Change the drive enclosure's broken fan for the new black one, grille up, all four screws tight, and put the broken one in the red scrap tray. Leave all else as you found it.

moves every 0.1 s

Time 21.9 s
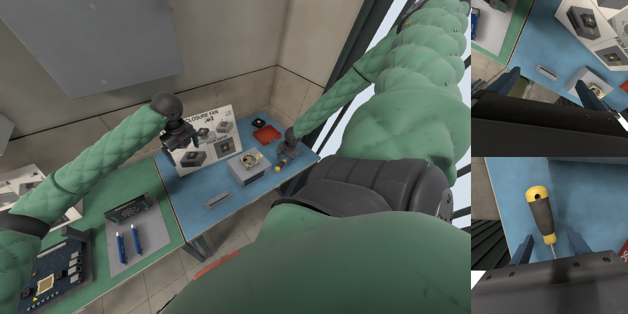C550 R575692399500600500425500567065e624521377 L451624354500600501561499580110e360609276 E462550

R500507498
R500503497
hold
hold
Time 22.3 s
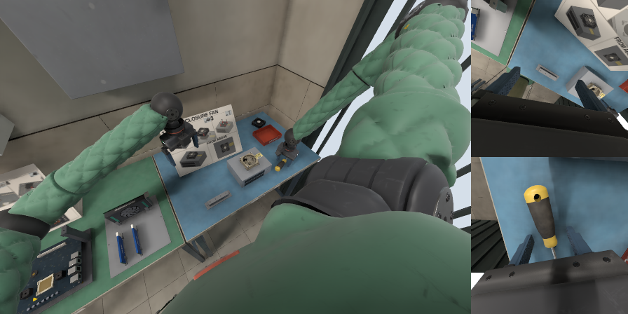C550 R575694399500600500425500567065e625524377 L451623354500600501561499580110e360609276 E462550

R500497498500500500460
R500498498500500500460
R500498499500500500460
R500498498500500500460
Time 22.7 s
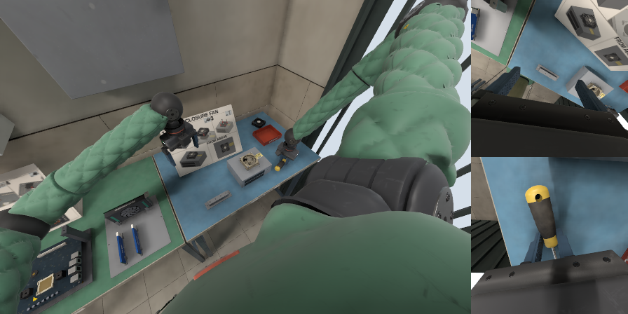C550 R575693399499600499425500567027e625524377 L451623354500600501561499580110e360609277 E462550

hold
R500498498
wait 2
R500497498 L501499498e500494503
R500495498 L502499499501500499500e497490503
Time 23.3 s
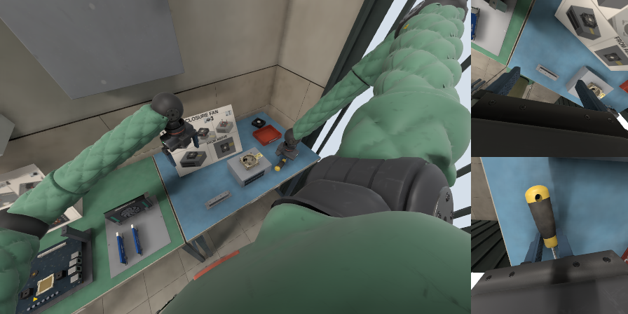C550 R575694399499600499425500567027e624524377 L451624354500600501561499580110e359609276 E462550

R500493498 L504499499503500498500e496490502
R500490498 L507500499504500497500e496492501
R500487498 L510501499505500496500e497494500
R499484498 L512502500506500495460e498498499
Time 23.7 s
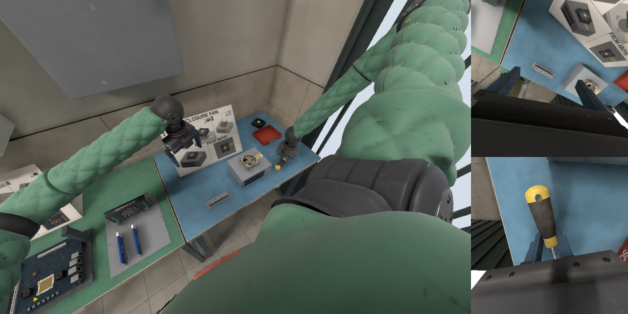C550 R575690399499600499425500567027e623520377 L455625354504600508560491579110e357605276 E462550

R500481498 L515503500508501494460
R500479498 L517502501509501493460
R500478498 L519503501509501492480
R500477498 L520503501510500491500
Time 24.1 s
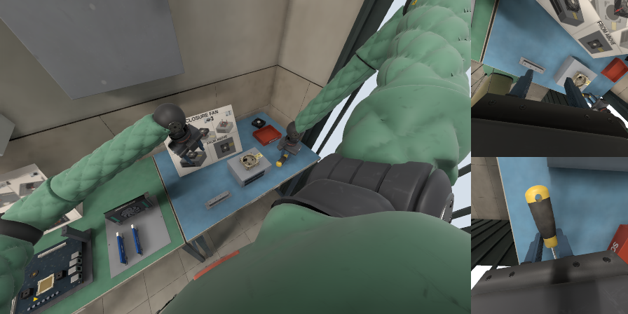C550 R575682399499600500425500567027e619511376 L462627356515597520560475576062e357609273 E462550

R499476497e487481500 L520503500510500491500
R498476496 L521502500511501491500e505519491
R496477496 L520502500511501491500
R496478497 L520502500511500492500
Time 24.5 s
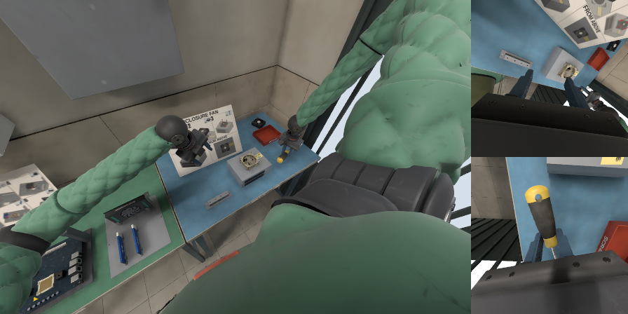C550 R574672398499600500425500567027e615500375 L471628357527590534556456571062e359618269 E462550

R495480496 L521503500510500492500
R494480495e492488499 L521502501510501491500
R492481494 L520501501511501491500
R491481494 L519502501511500491500
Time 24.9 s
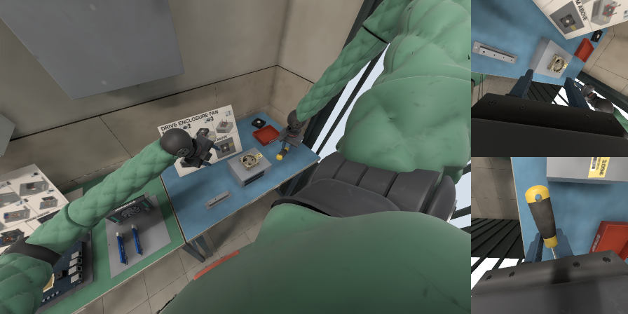C550 R571665397499600499425500567027e611492373 L480629358538580547550440562062e362627264 E462550

R490482493 L520502500510500491500
R490482493 L520501500510501492500
R488483492 L520501500511501492500
R487484492 L520502500511500492500e512522487
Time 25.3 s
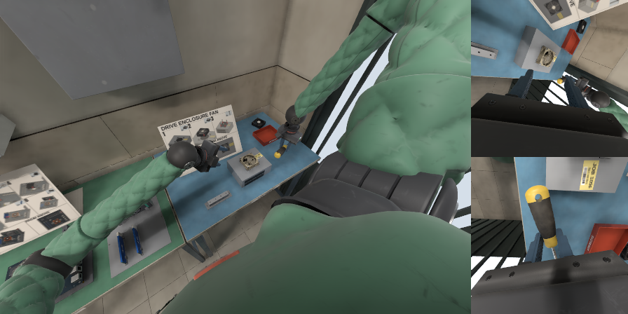C550 R567658395499600499425500567027e610486370 L489631359547567557542426552062e367638258 E462550

R485484491 L520502500510500491500
R484484491e491493500 L520501500510501491500
R483485491 L520501499511501491500
R483485491 L519501499511500491500
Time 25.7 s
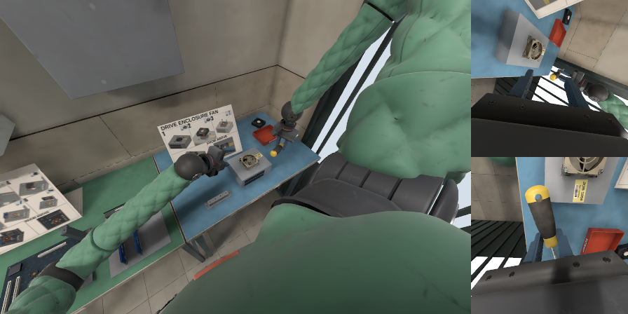C550 R560651392500600500425500567027e606481369 L497631360555551566532414539062e373647251 E462550

R484485490 L519501499511500491500
R484485490 L520501499511501492500
R484486491 L519501499510501492500
R484486490 L519501499510500491500e519518486
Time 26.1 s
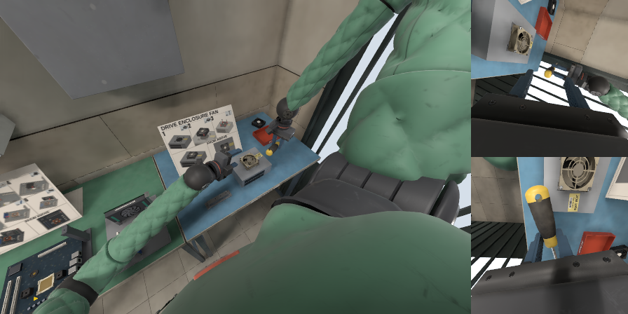C550 R553646388500600500425500567027e604477367 L506632360561533572521406525062e382658244 E462550

R483486490 L519501499510500491500
R483485491e491495502 L518500499510500492500
R484486491 L517501499510500492500
R485487491e506504499 L517500499510501493500
